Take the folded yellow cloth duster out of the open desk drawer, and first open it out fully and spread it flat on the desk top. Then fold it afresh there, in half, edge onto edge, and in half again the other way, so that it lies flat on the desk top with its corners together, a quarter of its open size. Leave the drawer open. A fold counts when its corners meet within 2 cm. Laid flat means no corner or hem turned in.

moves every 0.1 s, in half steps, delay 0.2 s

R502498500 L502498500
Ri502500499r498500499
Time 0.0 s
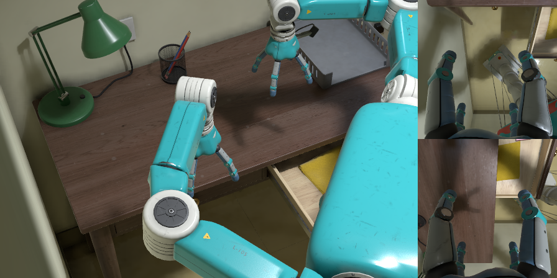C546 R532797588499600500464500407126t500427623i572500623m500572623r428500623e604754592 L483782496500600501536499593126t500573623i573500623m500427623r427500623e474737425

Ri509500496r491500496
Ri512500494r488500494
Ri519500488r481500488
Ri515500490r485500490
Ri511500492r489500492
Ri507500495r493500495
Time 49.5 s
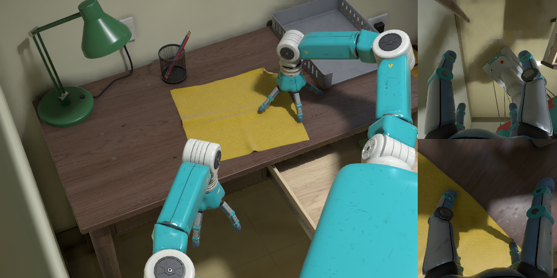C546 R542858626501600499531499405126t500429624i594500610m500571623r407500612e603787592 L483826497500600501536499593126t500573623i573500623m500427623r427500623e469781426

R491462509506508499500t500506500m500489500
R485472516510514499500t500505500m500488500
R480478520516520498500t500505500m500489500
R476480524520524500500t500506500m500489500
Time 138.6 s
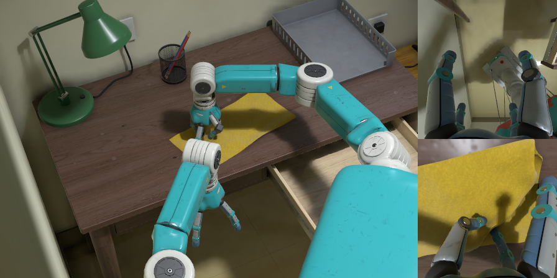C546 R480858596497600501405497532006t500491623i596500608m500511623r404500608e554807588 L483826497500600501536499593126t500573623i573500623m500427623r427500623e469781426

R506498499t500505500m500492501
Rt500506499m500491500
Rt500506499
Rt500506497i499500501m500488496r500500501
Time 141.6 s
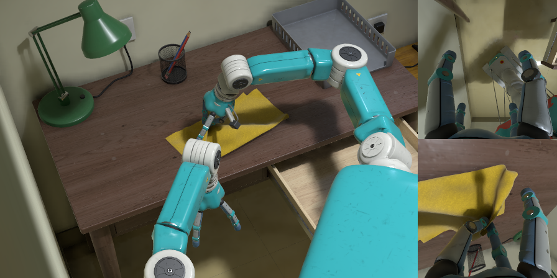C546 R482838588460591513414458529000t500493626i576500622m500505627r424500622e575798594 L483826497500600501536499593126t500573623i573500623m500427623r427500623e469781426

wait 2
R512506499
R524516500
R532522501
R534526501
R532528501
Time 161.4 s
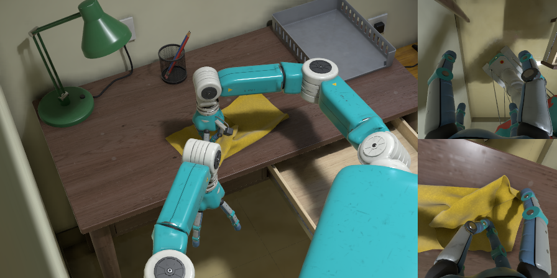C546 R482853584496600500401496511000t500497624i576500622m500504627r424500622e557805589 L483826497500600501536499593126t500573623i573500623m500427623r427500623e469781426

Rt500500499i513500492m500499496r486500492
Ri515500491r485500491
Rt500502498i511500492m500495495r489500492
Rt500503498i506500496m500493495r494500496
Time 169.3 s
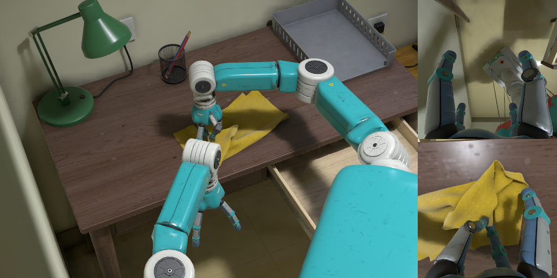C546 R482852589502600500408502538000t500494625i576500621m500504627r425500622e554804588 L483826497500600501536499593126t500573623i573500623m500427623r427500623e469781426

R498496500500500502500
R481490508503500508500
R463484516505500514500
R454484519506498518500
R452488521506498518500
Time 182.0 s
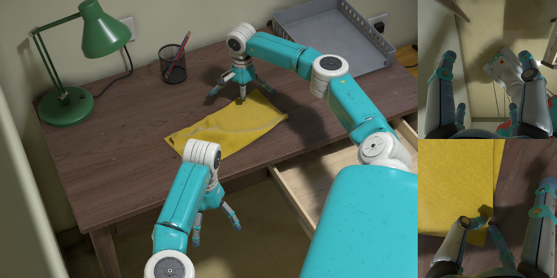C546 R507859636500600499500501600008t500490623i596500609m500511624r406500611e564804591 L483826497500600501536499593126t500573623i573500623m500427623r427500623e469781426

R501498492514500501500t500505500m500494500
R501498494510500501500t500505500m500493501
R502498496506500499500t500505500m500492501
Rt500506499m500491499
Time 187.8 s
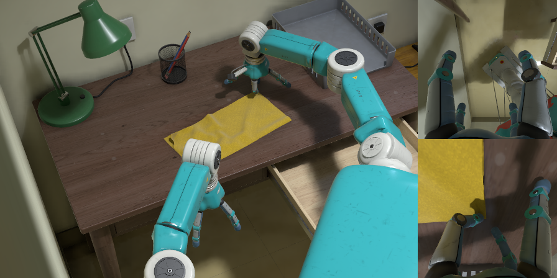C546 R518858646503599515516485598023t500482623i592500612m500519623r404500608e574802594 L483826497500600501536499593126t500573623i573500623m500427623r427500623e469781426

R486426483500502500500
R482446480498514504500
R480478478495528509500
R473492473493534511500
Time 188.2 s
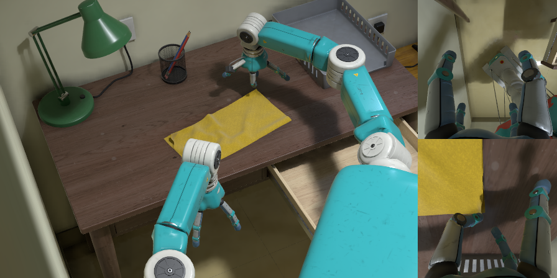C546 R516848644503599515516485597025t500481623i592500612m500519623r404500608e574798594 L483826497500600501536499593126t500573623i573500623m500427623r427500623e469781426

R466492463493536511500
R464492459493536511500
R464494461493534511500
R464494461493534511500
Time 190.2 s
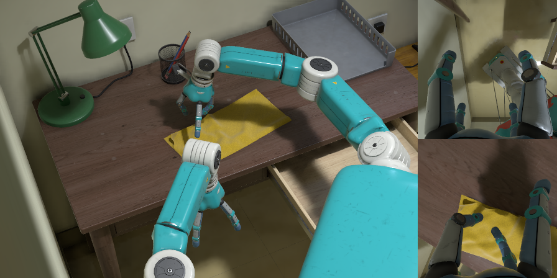C546 R469844603473596503596527510025t500481623i592500612m500519623r404500608e554803588 L483826497500600501536499593126t500573623i573500623m500427623r427500623e469781426

R459508470495528509500
R476520482497516506500
R489528491
R498520498500500500500
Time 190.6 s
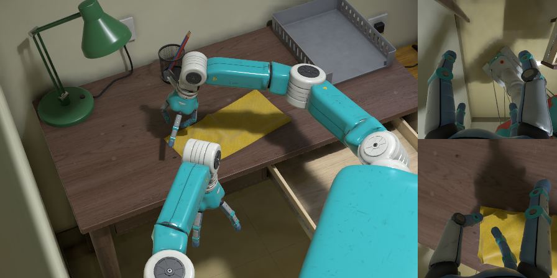C546 R458846596467594506593533485025t500481623i592500612m500519623r404500608e547806584 L483826497500600501536499593126t500573623i573500623m500427623r427500623e469781426

hold
hold
hold
R506512499
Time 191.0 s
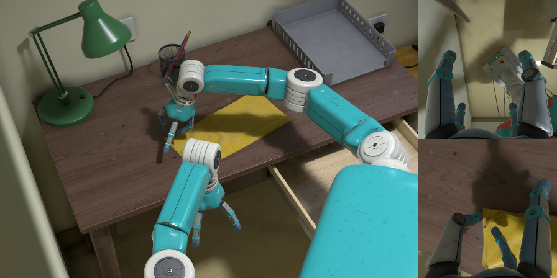C546 R456850595467594506593534483025t500481623i592500612m500519623r404500608e546808583 L483826497500600501536499593126t500573623i573500623m500427623r427500623e469781426

R510526497
R504526500
R494516501
R484508502
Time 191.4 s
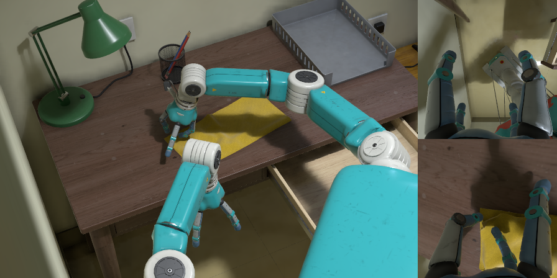C546 R457854595467594506593534483025t500481623i592500612m500519623r404500608e547809584 L483826497500600501536499593126t500573623i573500623m500427623r427500623e469781426

R480502504
R482498502
R484498502
R488502501
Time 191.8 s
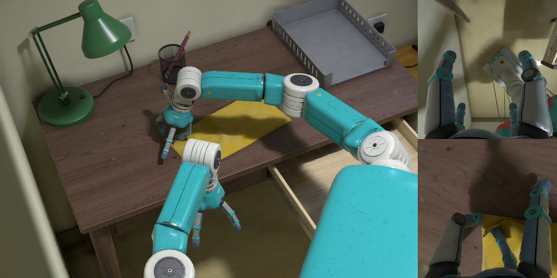C546 R454857596467594506593534483025t500481623i592500612m500519623r404500608e544811582 L483826497500600501536499593126t500573623i573500623m500427623r427500623e469781426

R494506503
hold
hold
hold
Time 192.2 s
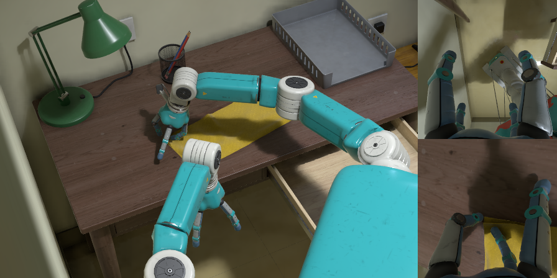C546 R452857596467594506593534483023t500481623i592500612m500517622r404500608e541811580 L483826497500600501536499593126t500573623i573500623m500427623r427500623e469781426

hold
Rm500502502
Rm500503502
R502488500
R502476500500502498500m500504502
R502456496497508492500
R503446492494514484500m500500499
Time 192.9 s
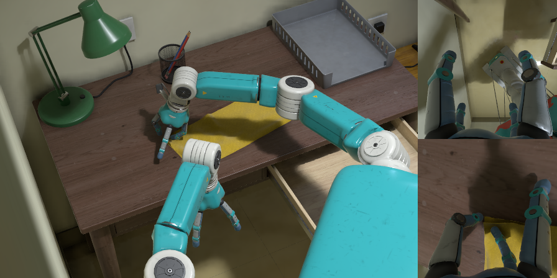C546 R452856596467594506593533483024t500481623i592500612m500519624r404500608e541810580 L483826497500600501536499593126t500573623i573500623m500427623r427500623e469781426

R511458487494518479500m500499499
R520476480494518477500
R527488473494518479500
R531492467492520479500
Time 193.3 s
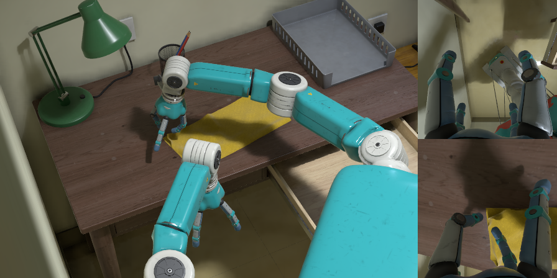C546 R453848594480598505594521472025t500481623i592500612m500519623r404500608e535804576 L483826497500600501536499593126t500573623i573500623m500427623r427500623e469781426

R535494466492518479500
R531494469494516480500
R520496480497510486500
hold
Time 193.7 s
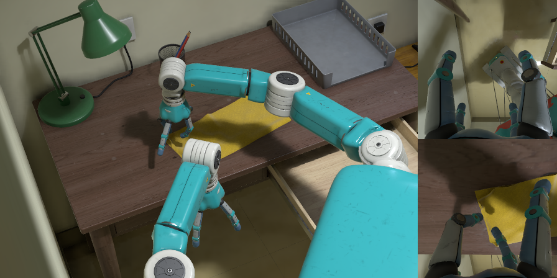C546 R460847587496600501591504458025t500481623i592500612m500519623r404500608e534802575 L483826497500600501536499593126t500573623i573500623m500427623r427500623e469781426

hold
hold
R489506515505500512500
R479516530511498525500
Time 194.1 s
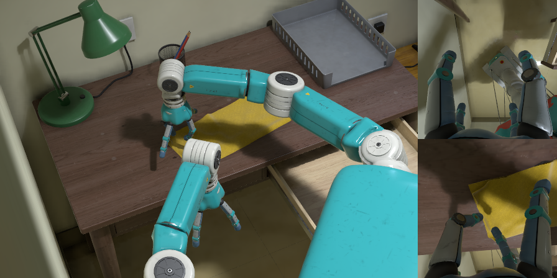C546 R462847586501600500590500456025t500481623i592500612m500519623r404500608e533802574 L483826497500600501536499593126t500573623i573500623m500427623r427500623e469781426

R476520539513498529500
R476520537513498527500
R479518528510498521500
R484516520507498513500
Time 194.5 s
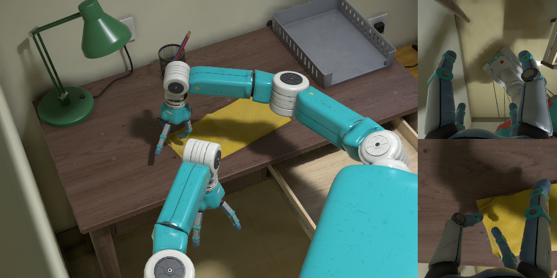C546 R458850591486599507589515457025t500481623i592500612m500519623r404500608e536805577 L483826497500600501536499593126t500573623i573500623m500427623r427500623e469781426

R487516511
R489516507502500502500
R488512505
R488506505
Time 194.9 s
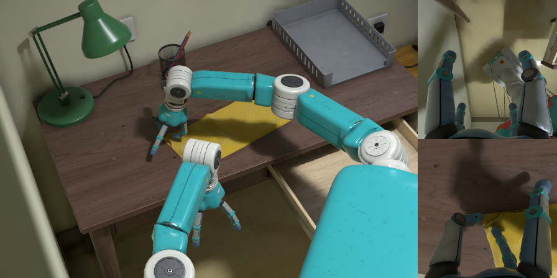C546 R453855596476596512587527459025t500481623i592500612m500519623r404500608e537807578 L483826497500600501536499593126t500573623i573500623m500427623r427500623e469781426

R492506503
R496508500
R500506502
R502506500
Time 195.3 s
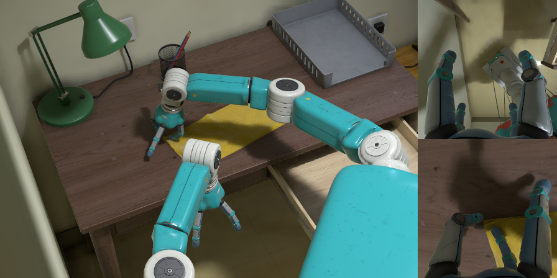C546 R450857597476596512587527459024t500481623i592500612m500518623r404500608e534808575 L483826497500600501536499593126t500573623i573500623m500427623r427500623e469781426

R502504500
hold
Rm500504502
hold
Rm500505503
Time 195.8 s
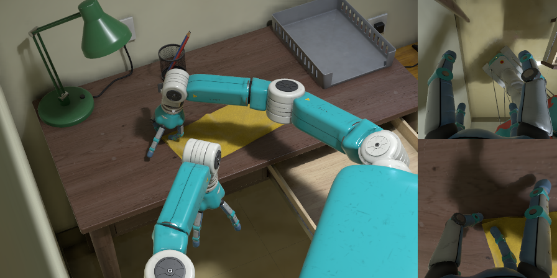C546 R450858598476596512587527459022t500481623i592500612m500516622r404500608e534809575 L483826496500600501536499593126t500573623i573500623m500427623r427500623e469781426

hold
Rm500506503
Rm500506503
R502504500m500507503
R502506500
R502510500m500508503
hold
Rm500509504
R502504500
R500498500m500510504
R498494500m500510504
R496492500
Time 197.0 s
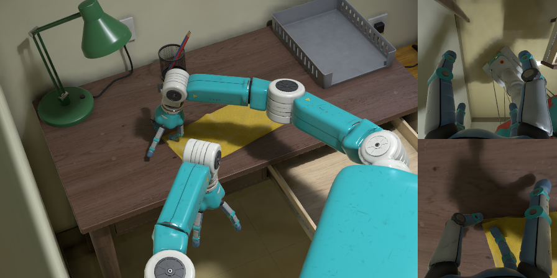C546 R450858598476596512587527459022t500481623i592500612m500517622r404500608e534808575 L483826497500600501536499593126t500573623i573500623m500427623r427500623e469781426

R492496501m500508503
R492500501
R496506500m500504501
R498514500m500502501
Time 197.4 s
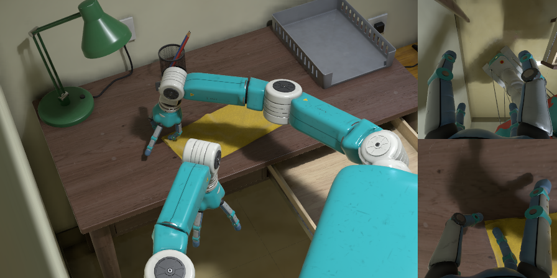C546 R449857598476596512587527459028t500481623i592500612m500523625r404500608e532807573 L483826497500600501536499593126t500573623i573500623m500427623r427500623e469781426

R500516500m500501500
R500516500m500502501
hold
Rm500505503
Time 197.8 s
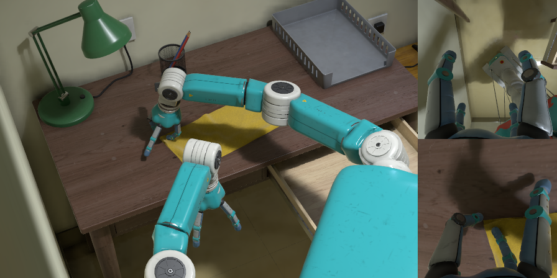C546 R448857598476596512587527459025t500481623i592500612m500519623r404500608e531808572 L483825496500600501536499593126t500573623i573500623m500427623r427500623e469781426

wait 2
R502502502m500508504
R502492502
R502480500m500509504
R504470496498500500500
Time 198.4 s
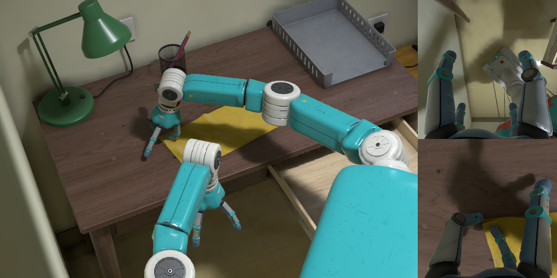C546 R448858598476596512587527459023t500481623i593500612m500517623r404500608e531808572 L483826497500600501536499593126t500573623i573500623m500427623r427500623e469781426

R518468482495506492500m500502500
R533474467490510483500m500496498
R540478460488512479500m500495497
R542478458488512479500m500496498
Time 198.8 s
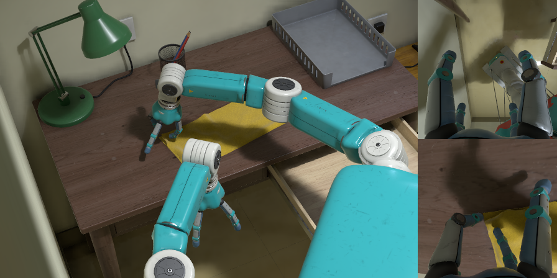C546 R451853595480598510587522456030t500481623i593500612m500524625r404500608e532805573 L483826497500600501536499593126t500573623i573500623m500427623r427500623e469781426

R542478458488512479500
R538480462488512481500
R524486478493508487500m500499500
R509494491
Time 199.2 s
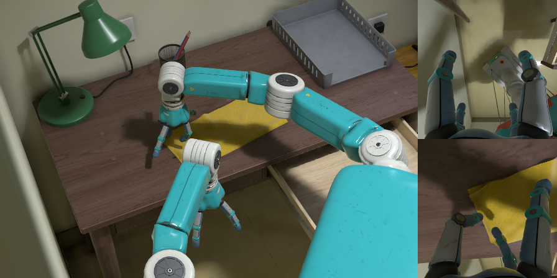C546 R460849586496600502585504447025t500481623i593500612m500520623r404500608e533803575 L483826497500600501536499593126t500573623i573500623m500427623r427500623e469781426

hold
hold
R502498500500536500500t500498500m500502500
R502498500502574500500
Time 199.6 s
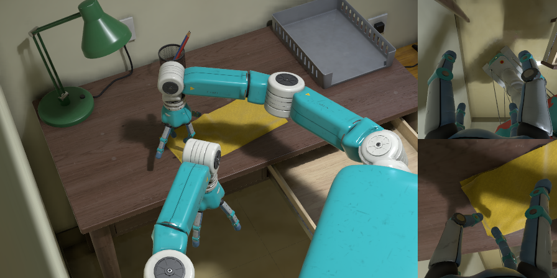C546 R462848584500600500584500445025t500481623i593500612m500519623r404500608e533803575 L483826497500600501536499593126t500573623i573500623m500427623r427500623e469781426

R502498500502586500500e500510498
R502496498502586500500
R500496498500586500500
R500496500500586502500
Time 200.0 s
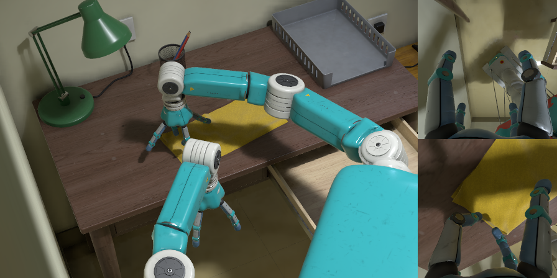C546 R462848584501600500545500411028t500479623i593500612m500521623r404500608e533804574 L483826497500600501536499593126t500573623i573500623m500427623r427500623e469781426

R502498500502586500500
R502498500502588500500
R502496500502588500500
R502496500500586500500
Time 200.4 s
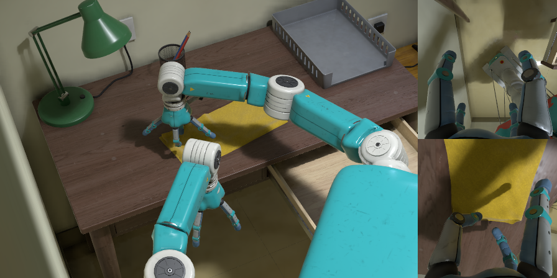C546 R462848584501600500482500402029t500479623i593500612m500521623r404500608e533805574 L483826497500600501536499593126t500573623i573500623m500427623r427500623e469781426

R502498500500586500500
R500500498502580500500
R495508494502550500500
R493516491
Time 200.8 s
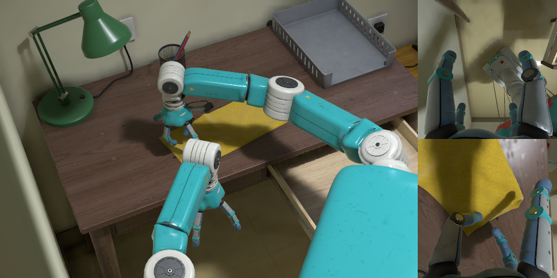C546 R462848584501600500426500433029t500479623i593500612m500521623r404500608e533805574 L483826497500600501536499593126t500573623i573500623m500427623r427500623e469781426

R491522489
R491520489
R493512493500500502500
hold
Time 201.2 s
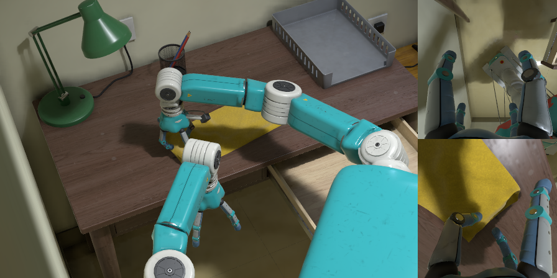C546 R460852582501600500417501445029t500479623i593500612m500521623r404500608e531807572 L483826497500600501536499593126t500573623i573500623m500427623r427500623e469781426

R502496500500500500500
hold
hold
R502500502
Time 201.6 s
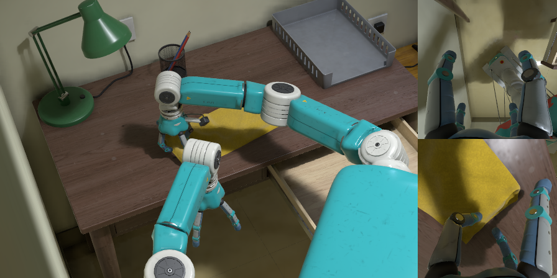C546 R459853582500600500417500445029t500479623i593500612m500521623r404500608e531808572 L483826497500600501536499593126t500573623i573500623m500427623r427500623e469781426

R500502504
R500504504502500498500
R500504502
R500504502502500498500
R500504504
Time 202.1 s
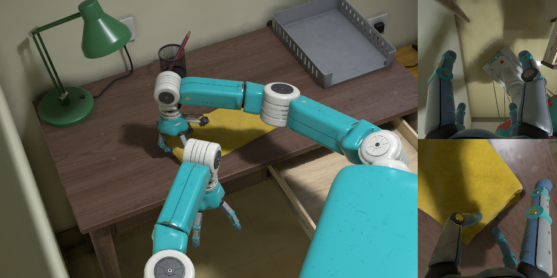C546 R459854583501600501417501445029t500479623i593500612m500521623r404500608e530808571 L483826497500600501536499593126t500573623i573500623m500427623r427500623e469781426

R500504504
R500504504502500498500
R500504502
R500504500
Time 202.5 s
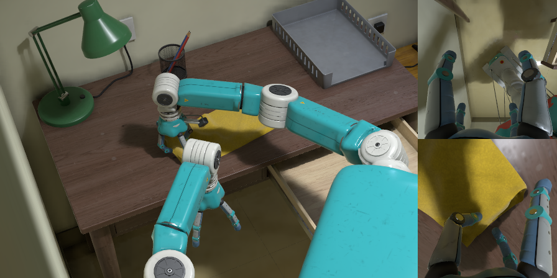C546 R459856584502600501417503445029t500479623i593500612m500521623r404500608e529808570 L483826497500600501536499593126t500573623i573500623m500427623r427500623e469781426

R502506502
R502506502
R502506500
R502506498
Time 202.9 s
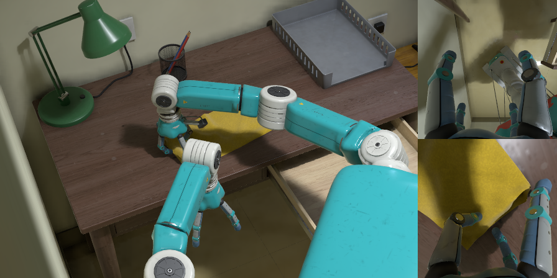C546 R459858584503600502417504445029t500479623i593500612m500521623r404500608e528809569 L483826497500600501536499593126t500573623i573500623m500427623r427500623e469781426

R502504498
R502496500
hold
hold
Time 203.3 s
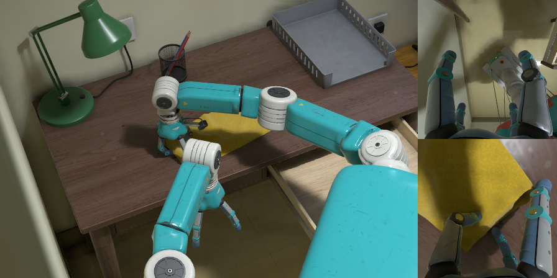C546 R459859584503600502417504445028t500479623i593500612m500520623r404500608e528809569 L483826497500600501536499593126t500573623i573500623m500427623r427500623e469781426

hold
Rm500501500
hold
R502498500t500505500m500495500
R502500500m500496500
R504500500t500505500m500495500
R506500501t500505500m500495500
R506500503t500505500
